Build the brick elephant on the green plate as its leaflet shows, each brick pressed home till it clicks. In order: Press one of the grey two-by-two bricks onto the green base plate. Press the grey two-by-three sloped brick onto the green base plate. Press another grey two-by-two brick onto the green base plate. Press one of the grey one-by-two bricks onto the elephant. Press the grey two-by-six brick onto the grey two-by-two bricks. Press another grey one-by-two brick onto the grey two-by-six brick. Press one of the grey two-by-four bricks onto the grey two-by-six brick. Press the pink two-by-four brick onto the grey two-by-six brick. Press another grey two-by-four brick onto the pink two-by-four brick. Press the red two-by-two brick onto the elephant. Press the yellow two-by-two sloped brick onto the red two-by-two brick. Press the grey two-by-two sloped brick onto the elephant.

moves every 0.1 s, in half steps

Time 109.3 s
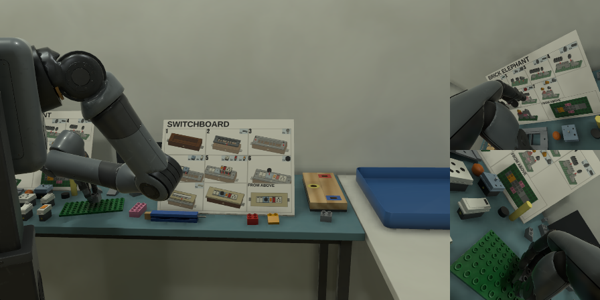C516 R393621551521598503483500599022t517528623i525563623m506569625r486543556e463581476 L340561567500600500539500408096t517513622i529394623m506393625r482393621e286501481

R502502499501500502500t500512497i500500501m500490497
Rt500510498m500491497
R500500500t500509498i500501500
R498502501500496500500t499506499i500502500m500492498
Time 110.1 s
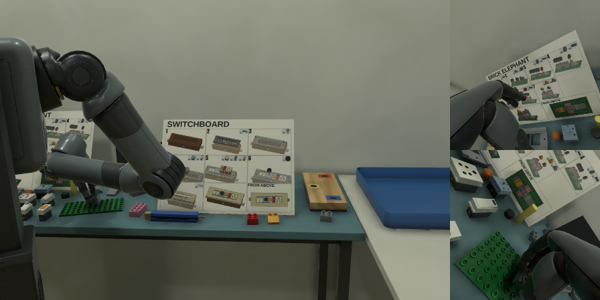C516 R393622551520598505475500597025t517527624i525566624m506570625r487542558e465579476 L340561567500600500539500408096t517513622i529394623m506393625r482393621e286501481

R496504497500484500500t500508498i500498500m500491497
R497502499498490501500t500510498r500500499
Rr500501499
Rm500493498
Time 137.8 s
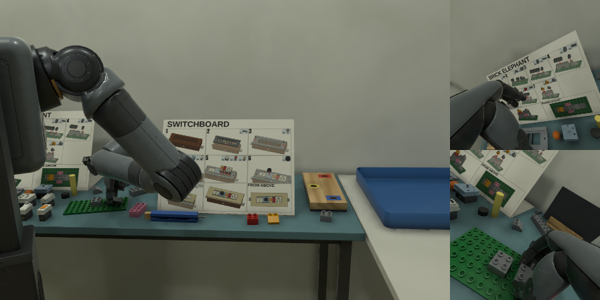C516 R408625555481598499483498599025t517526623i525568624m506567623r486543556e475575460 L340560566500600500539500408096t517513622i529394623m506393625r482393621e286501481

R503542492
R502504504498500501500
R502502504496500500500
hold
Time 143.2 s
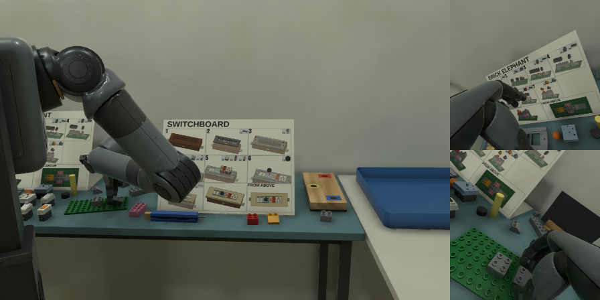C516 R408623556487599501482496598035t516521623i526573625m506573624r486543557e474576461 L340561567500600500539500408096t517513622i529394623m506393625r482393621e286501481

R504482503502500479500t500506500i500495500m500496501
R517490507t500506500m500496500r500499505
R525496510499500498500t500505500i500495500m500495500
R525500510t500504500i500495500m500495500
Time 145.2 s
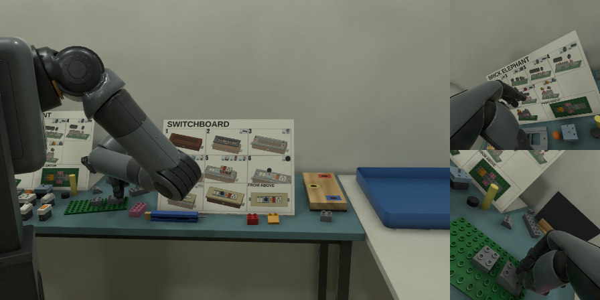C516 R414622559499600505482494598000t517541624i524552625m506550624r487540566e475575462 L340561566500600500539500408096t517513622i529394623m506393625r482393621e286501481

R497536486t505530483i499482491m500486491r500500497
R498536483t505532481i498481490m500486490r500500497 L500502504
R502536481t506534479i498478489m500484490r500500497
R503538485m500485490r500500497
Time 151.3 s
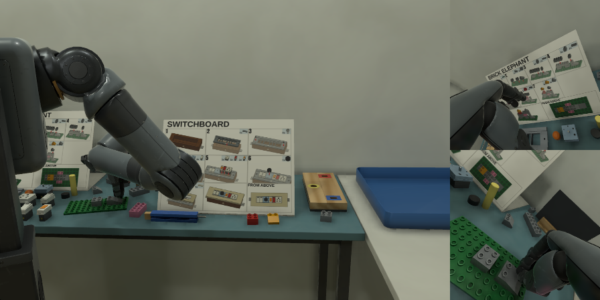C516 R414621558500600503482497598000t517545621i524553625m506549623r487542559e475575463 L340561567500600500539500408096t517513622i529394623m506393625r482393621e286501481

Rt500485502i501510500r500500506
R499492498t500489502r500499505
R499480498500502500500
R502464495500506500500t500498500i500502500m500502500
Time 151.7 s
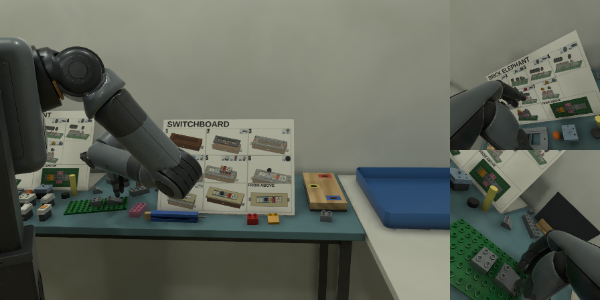C516 R414618558500600503483497598017t517530623i525564625m506564625r487540566e475574463 L340561566500600500539500408096t517513622i529394623m506393625r482393621e286501481

R507454470500516500500t500493500i501506500m500506500
R515454441500528500500t500498500i500502500m500502500
R533470424500540500500t500494500i501506500m500505500
R553488423498546501500t500498500i500502500m500502500e498494413
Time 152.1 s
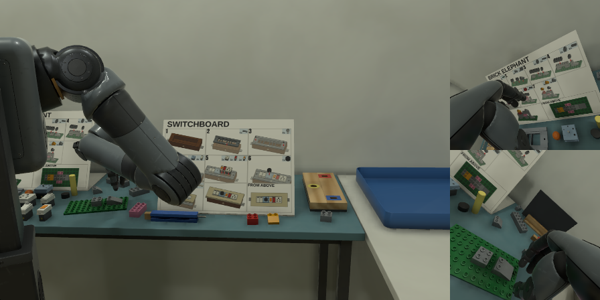C516 R416610550500600503498497600025t517526623i525567625m506567625r487540567e475575453 L340561567500600500539500408096t517513622i529394623m506393625r482393621e286501481

R574496435498552501500t500493500i501507500m500507500e496488414
R591494449500558500500t500491500i501509500m500509500
R598494459500560500500
R599492465498560501500t500495500
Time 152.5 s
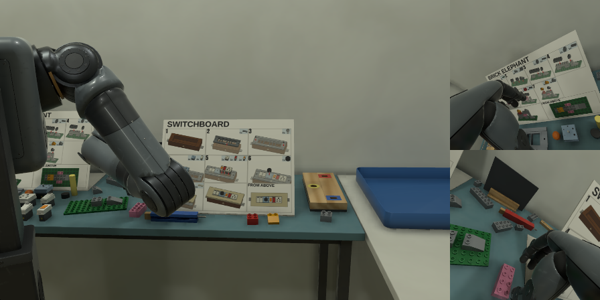C516 R436608535499600503543498590044t517517623i526577625m506577625r487540567e473573435 L340561567500600500539500408096t517513622i529394623m506393625r482393621e286501481

R599490469498562501500
R601490473499562498500e474506471
R603492474499560498500e478506480
R605490473500558500500e477508487
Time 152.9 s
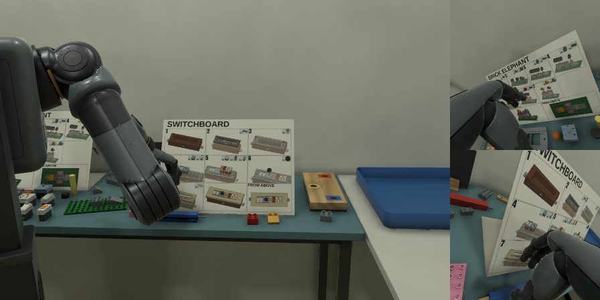C516 R458605529499600503578499562047t517515623i526579625m506578625r487540567e467573427 L340561567500600500539500408096t517513622i529394623m506393625r482393621e286501481

R610490473500556500500e480508492
R614488473497550499500e487506497
R620486472499538498500e496498493
R627486471499526498500e509488486
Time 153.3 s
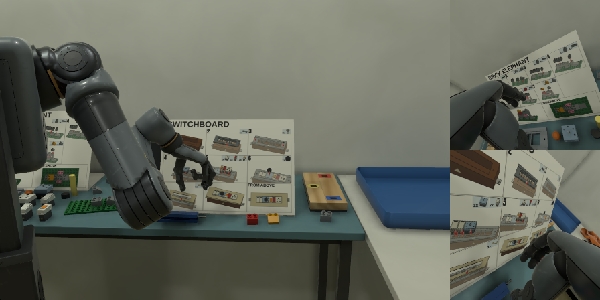C516 R479603524499600503594500533047t517515623i526579625m506578625r487540567e464574426 L340561567500600500539500408096t517513622i529394623m506393625r482393621e286501481

R629484472499514498500e519480484
R628480474e523474484
R615480479e524476490
R596480485e522482495
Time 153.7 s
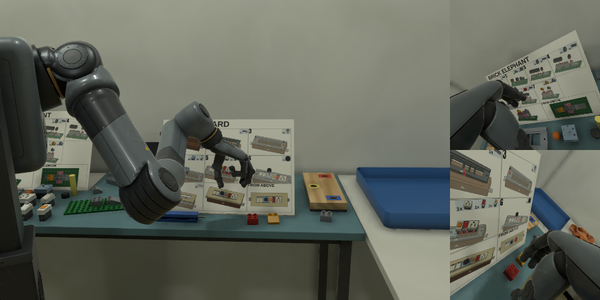C516 R507599518499600502597500525047t517515623i526579625m506578625r487540567e469569423 L340561567500600500539500408096t517513622i529394623m506393625r482393621e286501481

R567486490e518488500
R540492495e511492499
R517496498
hold
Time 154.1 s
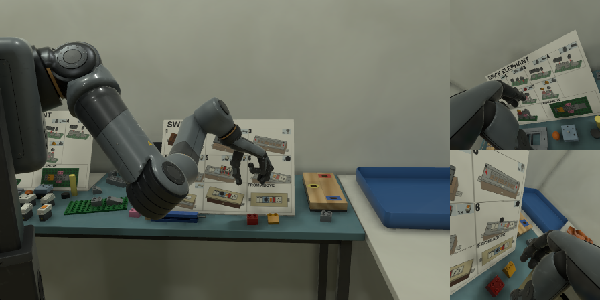C516 R519596516500600502597500525047t517515623i526579625m506578625r487540567e471567423 L340561567500600500539500408096t517513622i529394623m506393625r482393621e286501481

hold
R516506501500502500500t500499500m500501500
R538514500t500498500i500502500m500502500
R569524503501508502500
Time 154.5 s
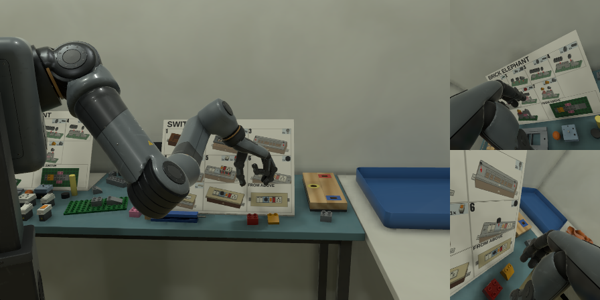C516 R523598516500600502597499524048t517515623i526579625m506579625r487540567e472567424 L340561567500600500539500408096t517513622i529394623m506393625r482393621e286501481

R596536502500512500500
R612540503500516500500e531496543
R619542504500518500500e535492550
R619540504501518497500e533492560
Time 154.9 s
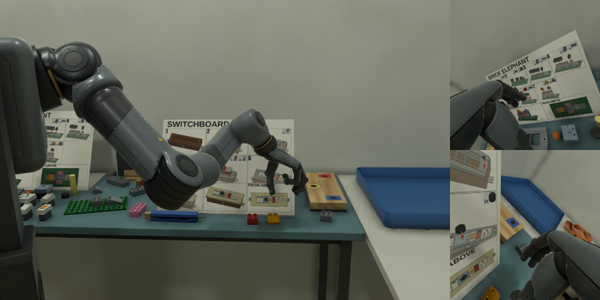C516 R543605517499600502599501515050t517514623i527580625m506580625r487540567e478567433 L340561567500600500539500408096t517513622i529394623m506393625r482393621e286501481

R615538504501518497500e530492563
R600534502501516497500e528490560
R581528501501510497500
R555518501501506497500
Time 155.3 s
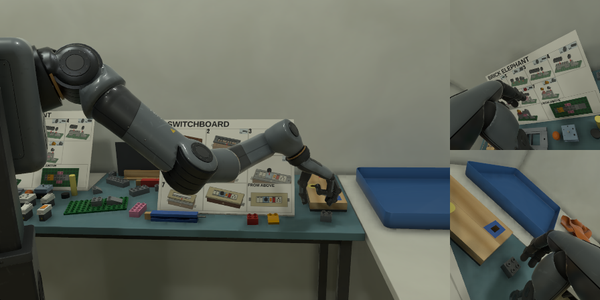C516 R569614518499600502600501502050t517514623i527581625m506580625r487540567e485564447 L340561567500600500539500408096t517513622i529394623m506393625r482393621e286501481

R532510501
R513504500
R504500500
hold
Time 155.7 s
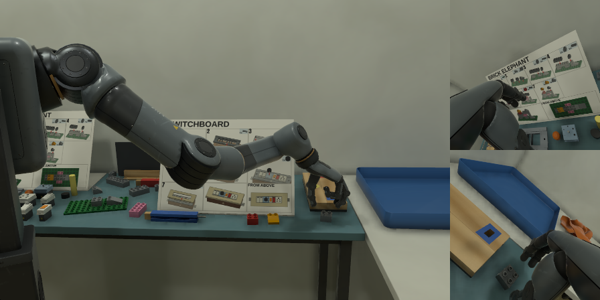C516 R573615518500600503600500501050t517514623i527581625m506580625r487540567e486564450 L340561567500600500539500408096t517513622i529394623m506393625r482393621e286501481

hold
R506508508500506500500
R510520515500512500500
R511536517500514500500
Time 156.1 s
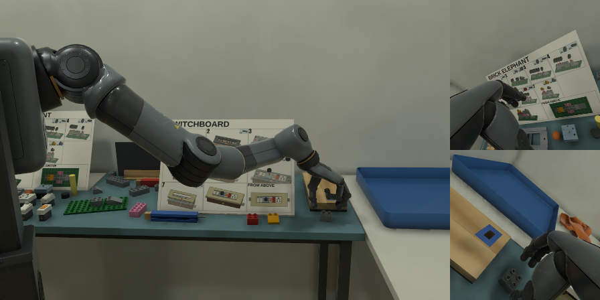C516 R575618520500600503600500495050t517514623i527581625m506580625r487540567e486564454 L340561566500600500539500408096t517513622i529394623m506393625r482393621e286501481

R509546513500514500500
R504538507
R500526500
R499512498
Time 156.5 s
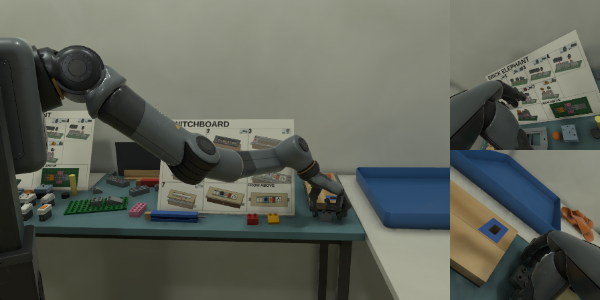C516 R576626521500600503600500490050t517514623i527581625m506580625r487540567e485565460 L340561567500600500539500408096t517513622i529394623m506393625r482393621e286501481

hold
hold
hold
R499500498t500503500i500497500m500497500
R500500496t500509500i499492500m500491500
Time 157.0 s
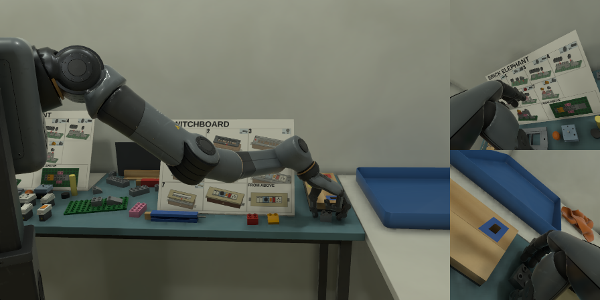C516 R576626521500600503600500490047t517515624i526579625m506578625r487540567e485565460 L340561567500600500539500408096t517513622i529394623m506393625r482393621e286501481

Rt500512500i499488500m500488500
Rt500511500i499489500m500489500
Rt501509499i500495499m500495499r500500499
R500496500t502523493i499489497m500490496r500500497
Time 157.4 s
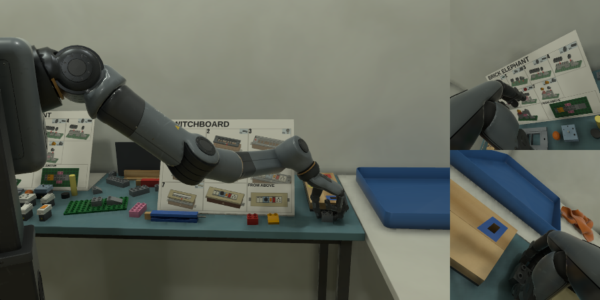C516 R576626521500600503600500490028t517524624i526570625m506568625r487540566e485565460 L340561567500600500539500408096t517513622i529394623m506393625r482393621e286501481

R497482499t504536486i499482494m500484493
R490464498500498500500t504531488i499483495m500486494r500500497
R457452495500494500500t504529489i499482495m500484494r500500497
R418448488498490501500t504526491i499483495m500485494r500500497e481512420
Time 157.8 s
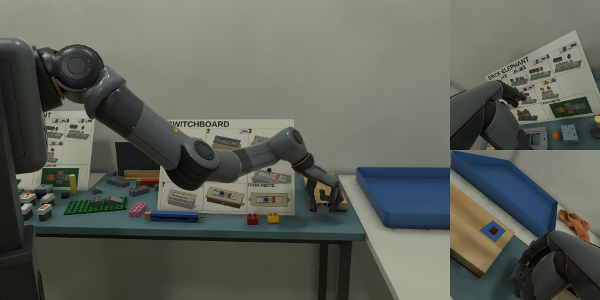C516 R569618520500600503600500493026t516527623i526569625m506568624r487540562e484566454 L340561567500600500539500408096t517513622i529394623m506393625r482393621e286501481

R390452483498486501500t503523492i499485496m500487495r500500497e471516409
R375460481501484502500t503521494i499488497m500489496r500500497e460518413
R369470486501484502500t503519495i499489498m500490497e456516424
R368476492499484503500t503517496m500491497r500501498e458512436
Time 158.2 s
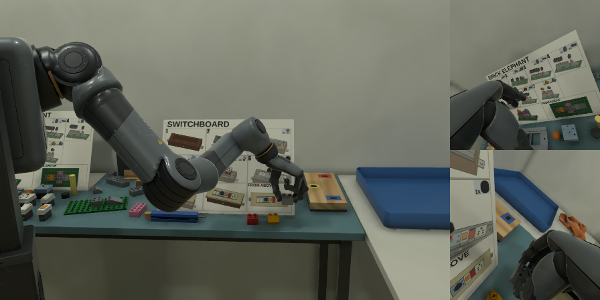C516 R546610517501600503600499504026t516526623i526569625m506568624r487540559e476569435 L340561566500600500539500408096t517513622i529394623m506393625r482393621e286501481

R367480499499482503500t502516496i499490498e460510449
R366484506498480501500t502515496i499491497m500493497r500501499e462508457
R366488511498476501500t502514497i499492498m500494498r500501499e467506467
R367492517497474504500t502513497i499493498r500501499e474506475
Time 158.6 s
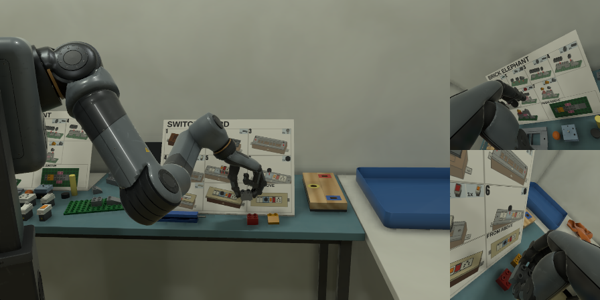C516 R513606518501600502598499521027t516525624i525569625m506567624r487542557e468571425 L340561566500600500539500408096t517513622i529394623m506393625r482393621e286501481

R368498523499474503500t502515496i499492498m500493498r500501499e477506487
R368500528499474503500t502516496e482508496
R369502529499474503500t502517496i499491498e488510506
R369502529498474501500t502518495m500492497e491514514
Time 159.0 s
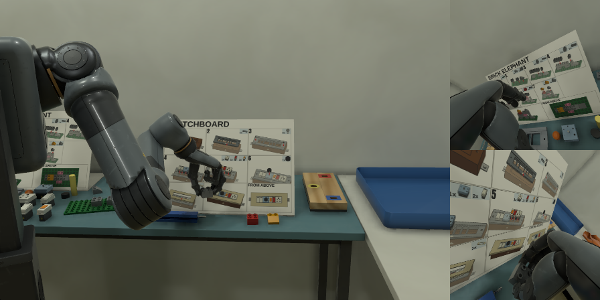C516 R484606524500600501592500539027t517525623i525569625m506568625r486543556e464573423 L340561567500600500539500408096t517513622i529394623m506393625r482393621e286501481

R372502530498468501500e498512517
R373504529499464503500e502510521
R378508529501460502500t502517496e507510526
R381508530501456502500e511510530
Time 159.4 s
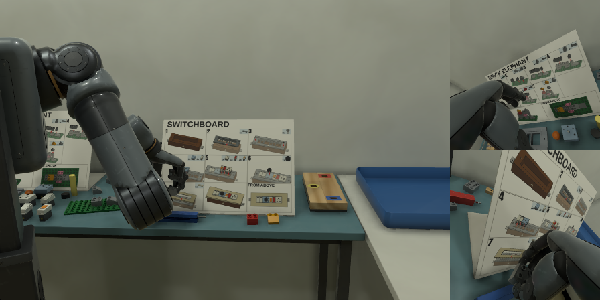C516 R457608530500600501578500563027t517525623i525569625m506568624r486543556e464575428 L340561566500600500539500408096t517513622i529394623m506393625r482393621e286501481

R386506532498450501500
R390506532498446501500
R393508533501444502500
R391510534501444502500
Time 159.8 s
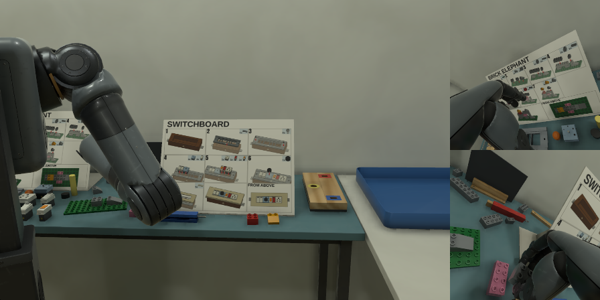C516 R436609536500600500552500586027t517525623i525569625m506567624r486543556e467577437 L340561567500600500539500408096t517513622i529394623m506393625r482393621e286501481

R388512535499448503500e505514567
R384514537499454503500e492518576
R380516537501458502500e479522578
R380516537500460500500e470522581
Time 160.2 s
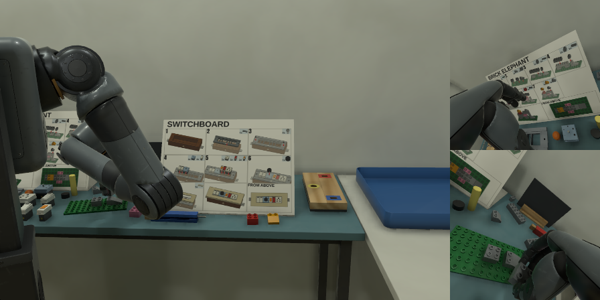C516 R408612544500600499515501599027t517525623i525569625m506567624r486543556e465581453 L340561567500600500539500408096t517513622i529394623m506393625r482393621e286501481

R381518536500460500500e464518579
R386522536501460502500e462514574
R401528531501466502500e466510560
R422532524501472502500
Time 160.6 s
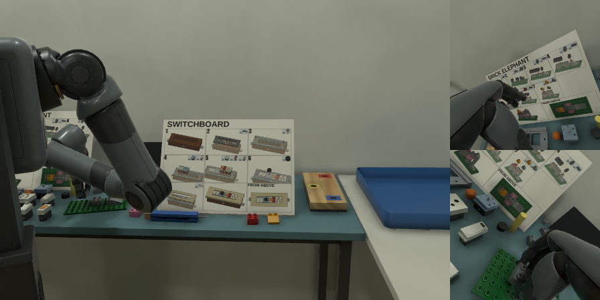C516 R385617552501600499489501599027t517525623i525569625m506567624r486543556e457585469 L340561567500600500539500408096t517513622i529394623m506393625r482393621e286501481

R454532515501482502500
R479528507501490502500
R494518501
hold
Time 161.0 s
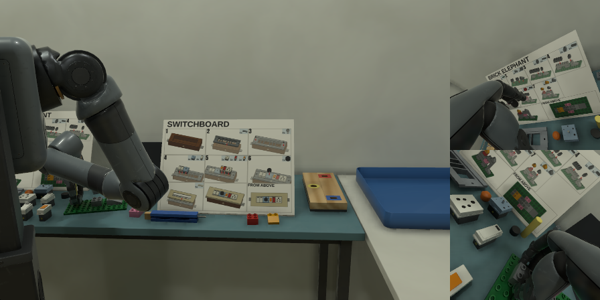C516 R381622553500600499482501598027t517525623i525569625m506567624r486543556e454585472 L340561567500600500539500408096t517513622i529394623m506393625r482393621e286501481

hold
hold
R502502499500498500500
R502506495500496500500
R501508493500494500500
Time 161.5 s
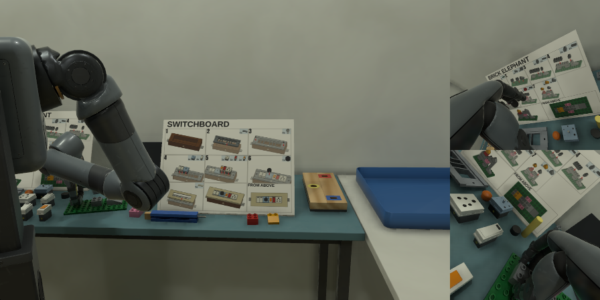C516 R381623552500600500481500598027t517525623i525569625m506567624r486543556e455585471 L340561567500600500539500408096t517513622i529394623m506393625r482393621e286501481

R500506496500494500500
R500506500
R502506504
R504504503
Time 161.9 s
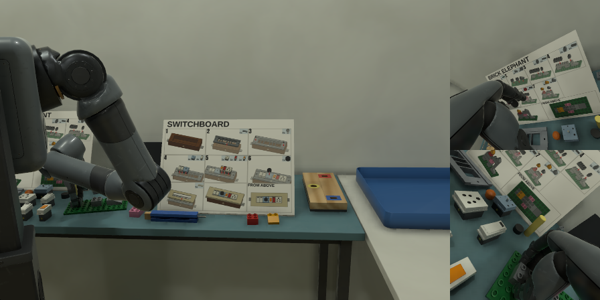C516 R381624552500600500478500598027t517525623i525569625m506567624r486543556e456585471 L340561567500600500539500408096t517513622i529394623m506393625r482393621e286501481

R501504502
R498504501
R496504497
R500504496m500493498
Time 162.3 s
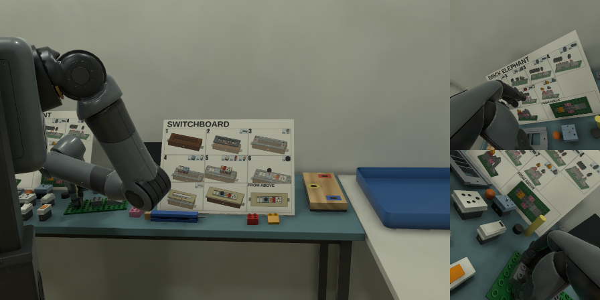C516 R381624552500600500478500598027t516525623i525569625m506567624r486543556e456585471 L340561566500600500539500408096t517513622i529394623m506393625r482393621e286501481

R502504495t504529489i499485495m500487495r500500501
R504504498t505540482i498479493m500481492
R504506498
R503506501t505540482i498477492m500480491r500500499
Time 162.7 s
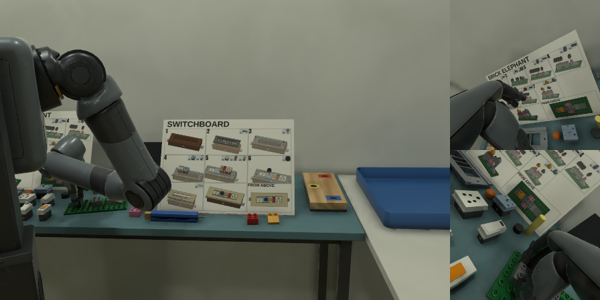C516 R381624552500600500478500598025t516527623i525569625m506568624r486543557e456585471 L340561566500600500539500408096t517513622i529394623m506393625r482393621e286501481

R501510502
R500514500
R501516497
R501518497
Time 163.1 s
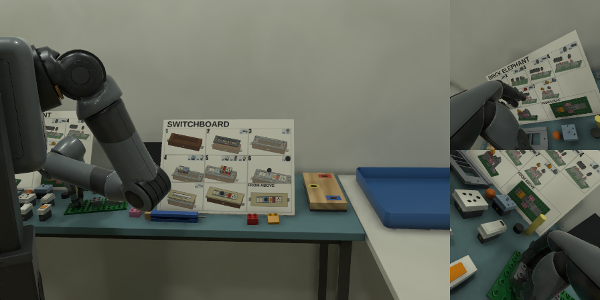C516 R381625552500600500478500598025t516527623i525568625m506567624r486543556e456585470 L340561566500600500539500408096t517513622i529394623m506393625r482393621e286501481

R501522497
R503526496
R503528496
R499502503500500500500
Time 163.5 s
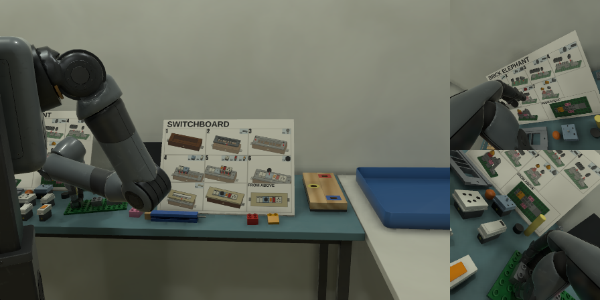C516 R381625552499600502478498598025t516527623i525568624m506567624r486543556e456585470 L340560566500600500539500408096t517513622i529394623m506393625r482393621e286501481

R501502502497500499500
hold
hold
hold
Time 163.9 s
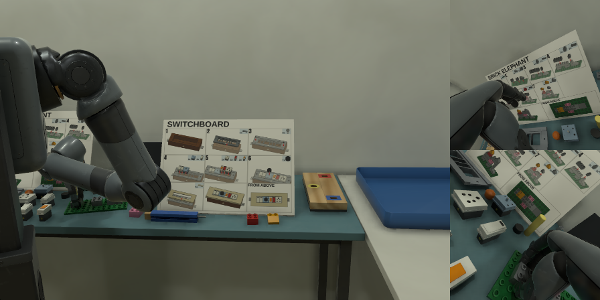C516 R381625552499600501478499598025t516526623i525568624m506568624r486543556e456585470 L340561567500600500539500408096t517513622i529394623m506393625r482393621e286501481

hold
Rt506538483i498479493
R500500500497498499500t502520495i499490498m500490497
Rt499500500i500501500m500500501
R500498500t500499500m500501500
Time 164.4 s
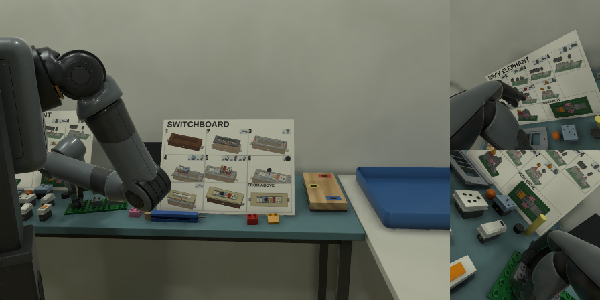C516 R381625552500600500477500597027t516525624i526569625m506568625r486543556e456585471 L340561567500600500539500408096t517513622i529394623m506393625r482393621e286501481

Rt500499500i500502500m500502500
R500490500t500499500i500502500m500502500
R500482500t500498500i500503500m500503500
R500476500t501491500i501507500m500508500r500499504
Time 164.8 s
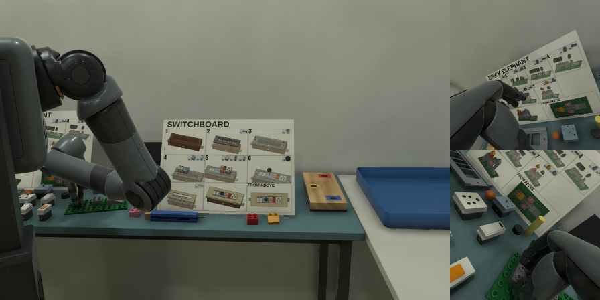C516 R382623552500600500477500597032t515523624i526572625m506571625r486543556e456585471 L340561567500600500539500408096t517513622i529394623m506393625r482393621e286501481

R500476500t501504500i500496500m500496500r500498511
R501482502
R503492505t501507500i499494500m500494500r500499506
R504498507t500506500i499494500m500494500
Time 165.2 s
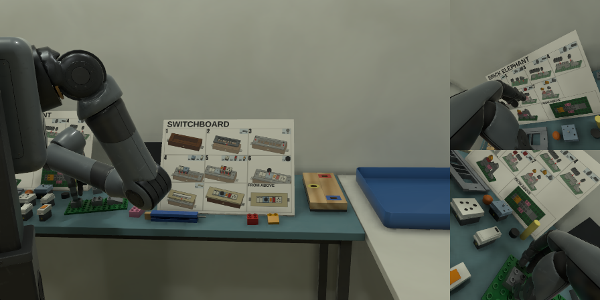C516 R382619553500600500478500597026t517526624i525569625m506568625r487540567e456584472 L340561567500600500539500408096t517513622i529394623m506393625r482393621e286501481

R505502506i499494500m500494500
R504504503t500504500i499494500m500494500
R501506502t500505500i499494500m500494500
R500504500t500505500i499494500m500494500
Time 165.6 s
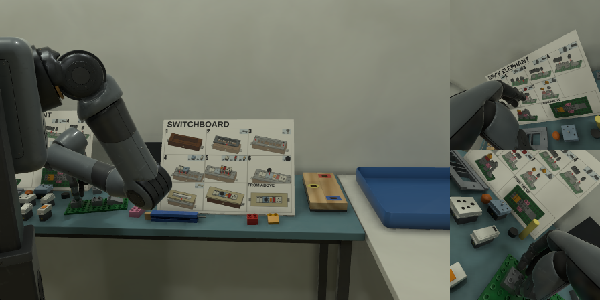C516 R382620554500600500477500597014t517531624i525562625m506561625r487540567e456584472 L340561567500600500539500408096t517513622i529394623m506393625r482393621e286501481

Rt500505500i499494500m500494500
Rt500500499i499493499m500494499
Ri499493499m500498499
R500502500t502517495i499493497m500491495r500500499
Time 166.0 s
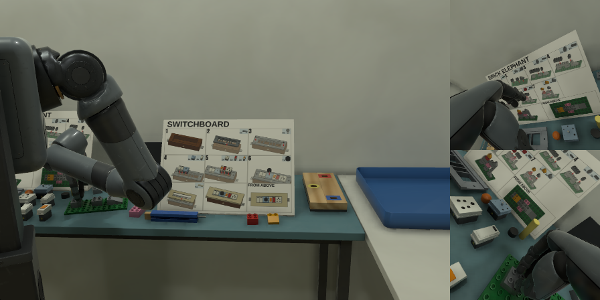C516 R382620554500600500477500597007t516532623i524554625m506556625r487540567e456584472 L340561567500600500539500408096t517513622i529394623m506393625r482393621e286501481

R500512500t501512497i500497498m500495497r500500497
R499520498t501506499i500500499m500498499
R500518496t500501500
R501518493t500502500i500499500
